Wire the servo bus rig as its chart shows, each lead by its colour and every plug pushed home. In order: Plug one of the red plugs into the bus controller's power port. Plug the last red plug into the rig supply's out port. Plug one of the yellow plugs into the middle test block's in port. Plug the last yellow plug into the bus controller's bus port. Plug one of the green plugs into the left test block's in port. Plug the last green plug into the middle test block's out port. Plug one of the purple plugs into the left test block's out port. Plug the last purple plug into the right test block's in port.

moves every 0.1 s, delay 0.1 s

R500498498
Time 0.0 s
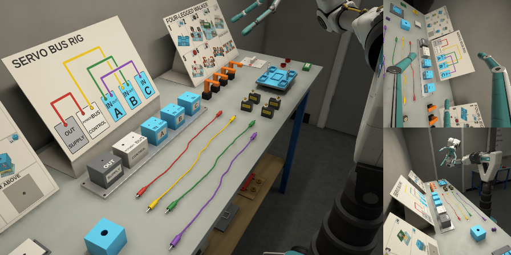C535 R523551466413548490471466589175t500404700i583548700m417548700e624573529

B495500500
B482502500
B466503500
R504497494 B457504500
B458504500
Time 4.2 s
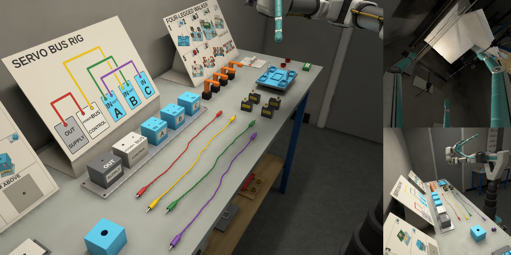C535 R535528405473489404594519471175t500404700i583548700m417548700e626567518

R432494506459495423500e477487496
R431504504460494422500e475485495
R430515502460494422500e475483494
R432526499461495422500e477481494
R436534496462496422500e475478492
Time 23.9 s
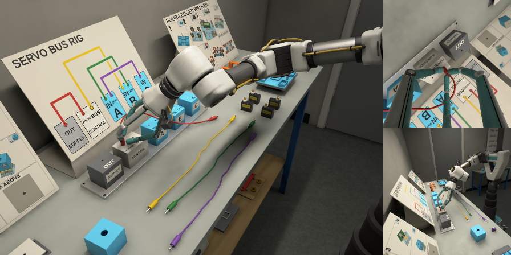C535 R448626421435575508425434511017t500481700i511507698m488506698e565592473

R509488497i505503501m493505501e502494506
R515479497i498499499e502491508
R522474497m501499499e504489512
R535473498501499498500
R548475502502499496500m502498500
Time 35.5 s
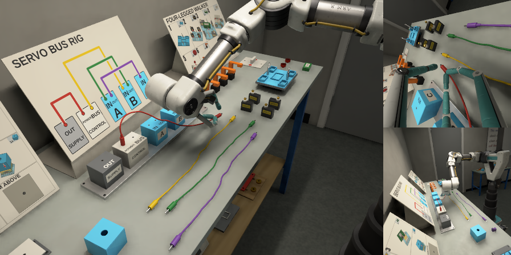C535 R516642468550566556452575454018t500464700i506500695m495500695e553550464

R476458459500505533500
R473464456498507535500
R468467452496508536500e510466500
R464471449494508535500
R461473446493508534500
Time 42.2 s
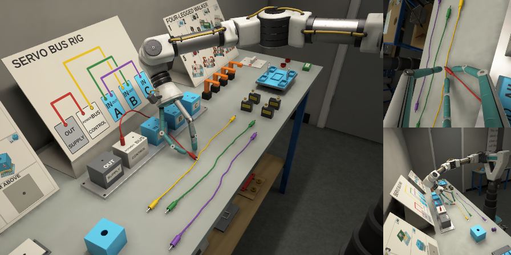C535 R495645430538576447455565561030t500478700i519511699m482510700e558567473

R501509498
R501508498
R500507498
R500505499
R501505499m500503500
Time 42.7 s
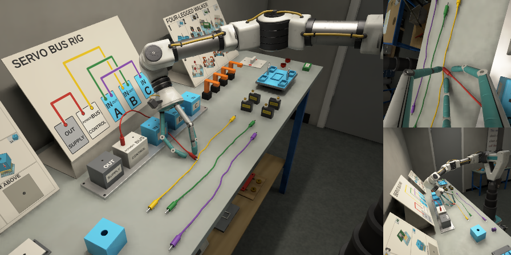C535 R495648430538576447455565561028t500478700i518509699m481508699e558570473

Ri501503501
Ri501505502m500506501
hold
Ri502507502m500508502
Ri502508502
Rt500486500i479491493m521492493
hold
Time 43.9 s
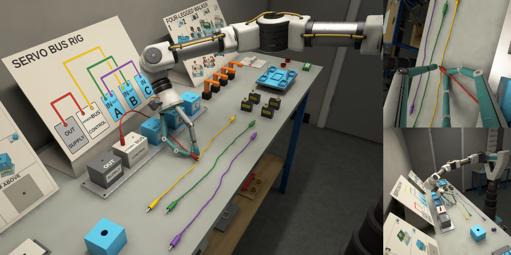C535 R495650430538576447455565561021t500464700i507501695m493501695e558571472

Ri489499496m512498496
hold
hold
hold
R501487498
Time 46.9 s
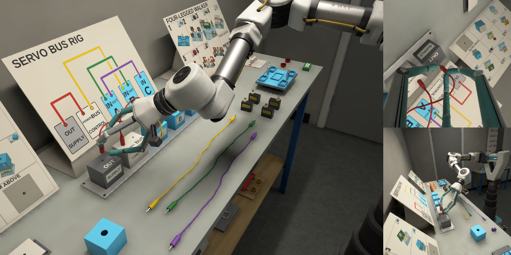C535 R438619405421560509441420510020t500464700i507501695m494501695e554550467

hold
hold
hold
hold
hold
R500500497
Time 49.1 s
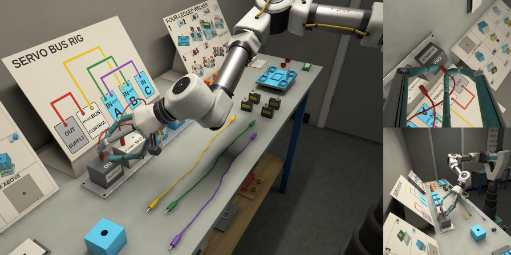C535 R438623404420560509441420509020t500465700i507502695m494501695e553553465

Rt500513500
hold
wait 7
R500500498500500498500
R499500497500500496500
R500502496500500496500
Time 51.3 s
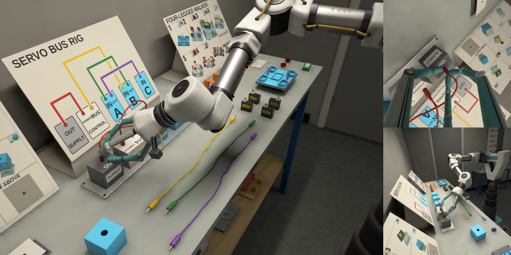C535 R439626404422562509438422509014t500480699i507507696m493507696e553554464

R496497499t500500501
R497497499t500502500i489495496m512495496
Ri489497496
hold
hold
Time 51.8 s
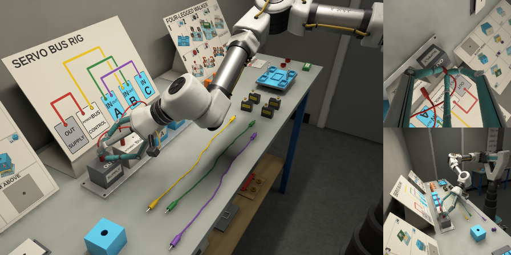C535 R438625404423563509438422510010t500480700i507503695m494503695e553553463

Rt500499500i512508505m487508505
R501499498t500498500i515510505m484510505
R505495498i516511505m482511505
R511489497i505503501m488507502
R518481496i498499500
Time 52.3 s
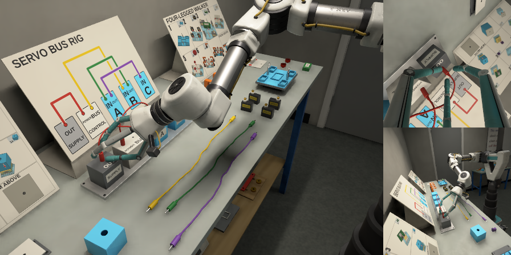C535 R438625404423563509437423509033t500479700i521513700m480512700e553553463

R525477496501500500500m497502500e507481510
R537476497504499497500i498498499m501500500e508474510
R546477499508499494500m506497499e510464508
R550482504514497488500m507496499
R547487512520496482500
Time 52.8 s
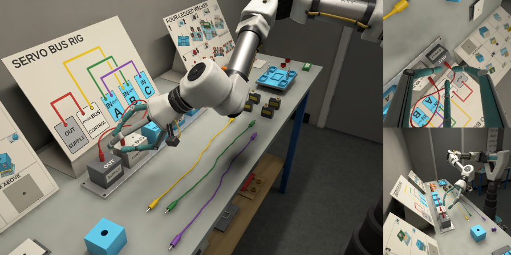C535 R451617403425565511435424505034t500478700i519511699m477514700e556544468

R543490518524495477500
R540492521526494474500
R539494524525494472500e505459480
R539496527523493471500
R539497530522493470500
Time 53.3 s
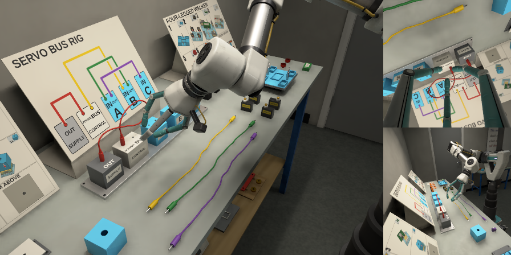C535 R470615412446579530416451478031t500478700i519511699m481512700e558527463

R540498532520492469500
R541499534518492468500
R542500536516491467500
R542502537515491466500
R540505538513491466500e499500498
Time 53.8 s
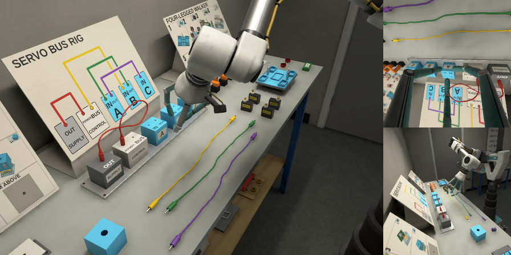C535 R487617426474585545408493462031t500478700i519511699m481512700e560519460

R538507537512491466500
R536508537510492465500
R535510537508492464500
R534512538506493464500
R533516538504493464500
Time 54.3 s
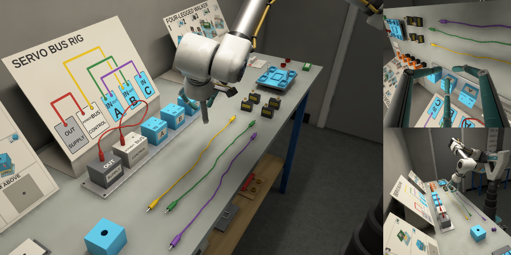C535 R507620444512580558425546452031t500478700i519511699m481512700e560520460

R533518538502493465500e492526506
R534524539501494467500e493527507
R534529539500496471500
R532533536500498480500
R528535531500499489500
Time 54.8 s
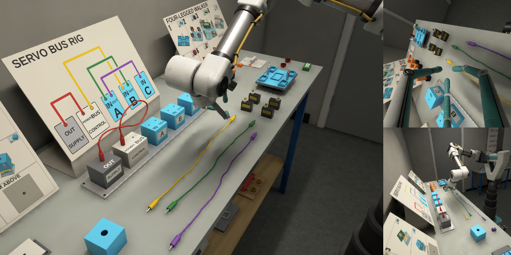C535 R524629461541567562457574448031t500478700i519511699m481512700e557530464

R520531521500499495500
R513524512
R506514505
hold
R501502499
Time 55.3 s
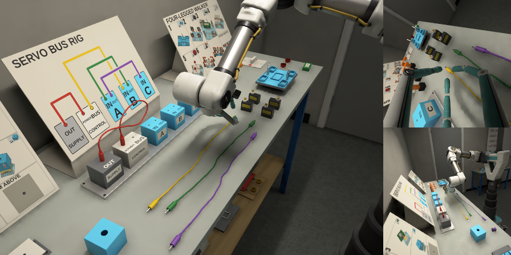C535 R531639468546564562463577448031t500478700i519511699m481512700e558538469

hold
hold
hold
R502501502
R503504506500499500500
R504509511500497501500
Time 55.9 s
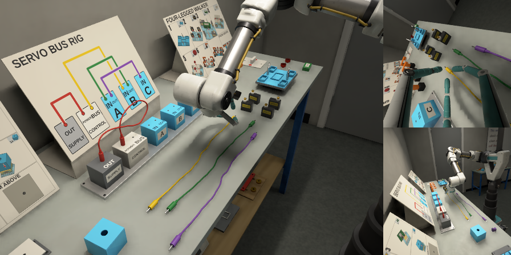C535 R531640469545564562463577448031t500478700i519511699m481512700e558538470

R505512514500496501500
R504513512
R503513508
R501512503e498506499
R501510501e497505497
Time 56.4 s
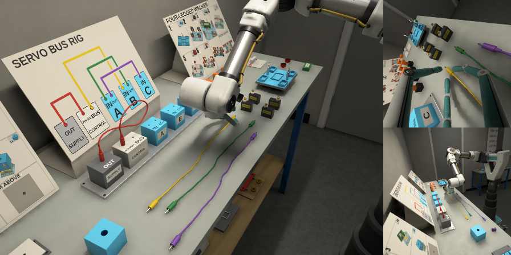C535 R532645474543565563464576446031t500478700i519511699m481512700e560540473

R501509499e497506497
R501508499e498507499
R501507499e498509500
R501506499
Ri500503501
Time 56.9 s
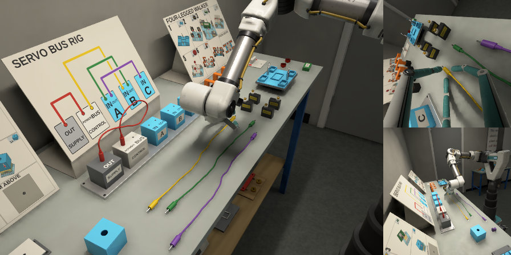C535 R532649474543564564464577446029t500478700i519508698m481507699e559542472

Rm500505501
R501503500i500506502m500507501
Ri500507502
Ri501508502m500509501
Ri501510502
Rt500486500i479492493m521492493
hold
Ri485493494m514493495
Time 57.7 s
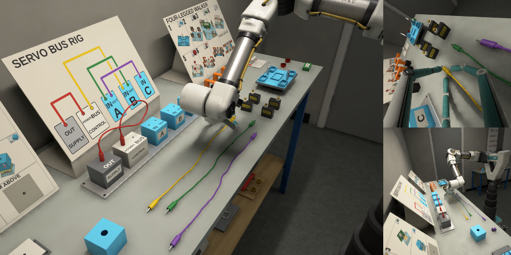C535 R532649474543564564464577446025t500475700i515505698m485506697e558543472

Ri488498495m512498495
Ri486499495m512500496
Ri485498495
Ri485498494m512499496
hold
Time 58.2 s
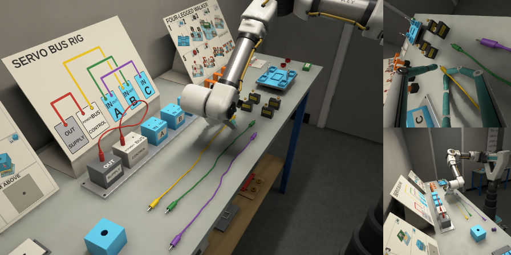C535 R532650474543565563464576446021t500465700i507501695m492501695e559543472

hold
hold
R500485498
R498470497501500502500
R494455495500501510500
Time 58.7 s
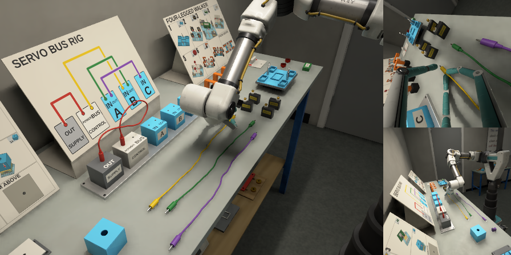C535 R532649474543564563464576446021t500465700i506500695m492501695e559543472

R491450492500503520500e522455513
R489452492499506528500
R488459491498508533500
R486465491496510535500
R483469490494510536500
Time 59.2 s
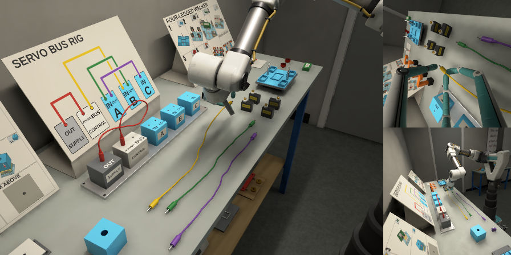C535 R527633472527574562443564448020t500465700i506500695m492501695e567527477

R480471491492511535500
R477472491491511535500
R475474491489512534500
R473477491487512533500e532496526
R472479491485512532500
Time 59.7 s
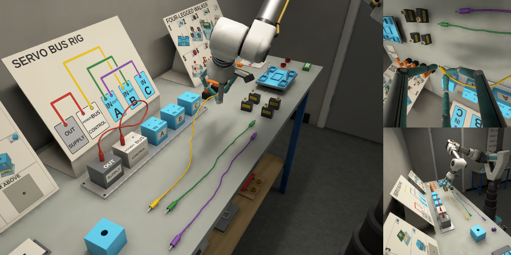C535 R515622468495585552413522455020t500465700i506500694m492501695e581519488

R471482492483512532500
R470485494481512531500
R470488496480512530500
R470491498478511529500
R470495499477511528500e530534531
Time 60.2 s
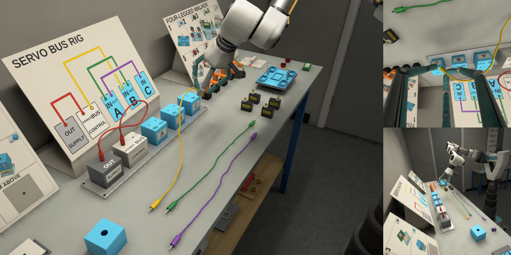C535 R500614464464587535408473473020t500465700i506500694m492501695e592522498

R471499502475511527500
R471503505475510525500
R468511509477508521500
R466517512481506517500
R472519511487504511500
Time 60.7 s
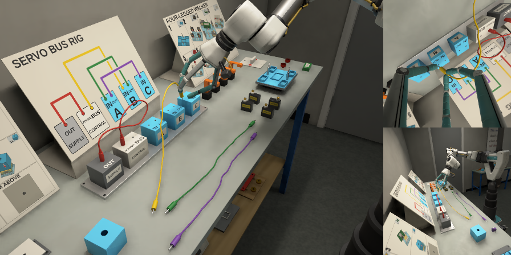C535 R486613465438577515422437501020t500465700i506500694m492502695e603538509

R481516507
R490510503
hold
R499501499500499501500
hold
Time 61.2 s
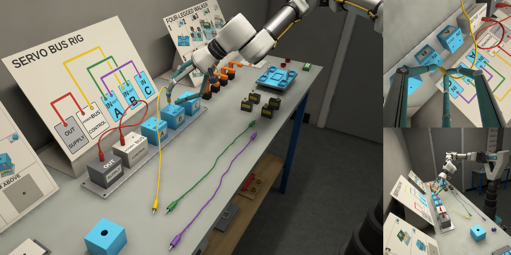C535 R477618468432572509429431512020t500465700i506500694m492502695e603548511

hold
R501499498500500501500
hold
hold
hold
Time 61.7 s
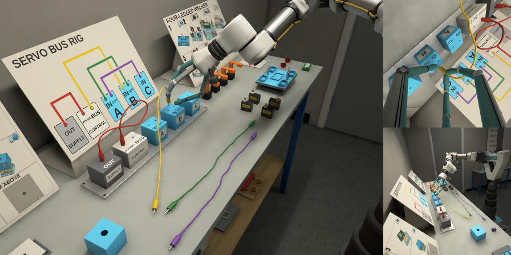C535 R477619468431572508429430511020t500465700i506500694m492502695e604548511

R500499493e496497498
R500500487
R500501487
R500502491
R500503495
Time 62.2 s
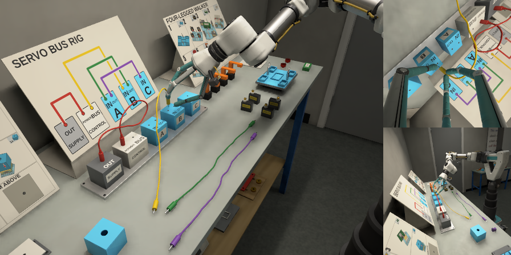C535 R477619465431571508429430511020t500465700i506500694m492502695e602548511

R500503497
R500504498
R501504499
R501504499
R501503499
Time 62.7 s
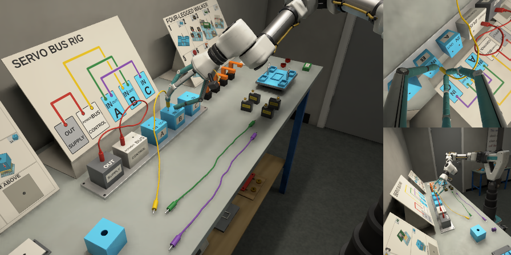C535 R477621464431572508429430511020t500465700i506500694m492502695e601549511

R501503499
hold
R501502499
hold
hold
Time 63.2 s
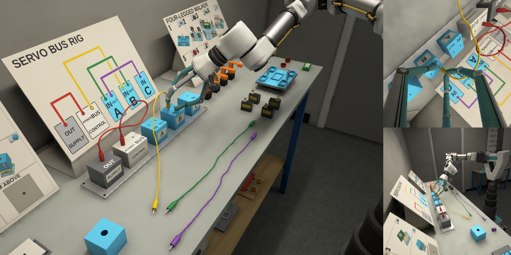C535 R477622464430571508430430511020t500465700i506500694m492502696e601550511

hold
R500498499
R500495499
R500493498
R500492498
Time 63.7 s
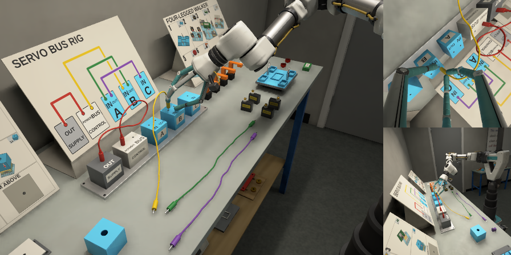C535 R477622464431571508429430511020t500465700i505500694m492503696e602550511

R500492498
R499494500
hold
hold
hold
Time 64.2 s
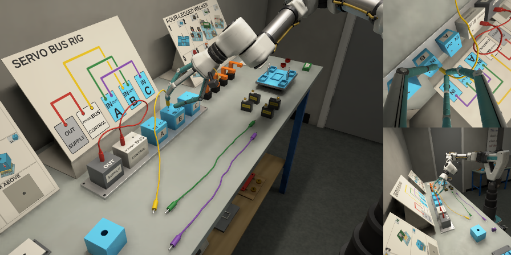C535 R477619465431571508429430511020t500465700i505499694m492503696e602549511

hold
R501500497
R501501496
R501503495
R501503497
R501504498
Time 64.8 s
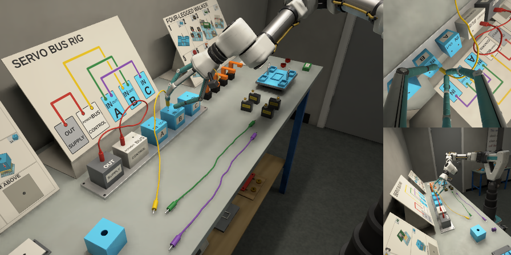C535 R477620464431571508429430511020t500465700i505499694m492503696e601549510

R501504499
R500504499
R500503499
R500503499
R500503499
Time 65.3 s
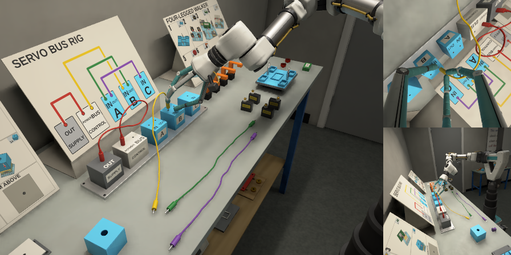C535 R477622464431572508429430511020t500465700i505499694m492503696e601550511

hold
hold
hold
Rt500514500
hold
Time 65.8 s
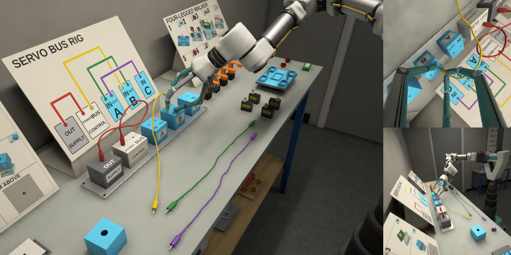C535 R477623464430571508430430511020t500465700i505500694m492503696e601551511

Rt500514500
hold
hold
Rt500501500
hold
hold
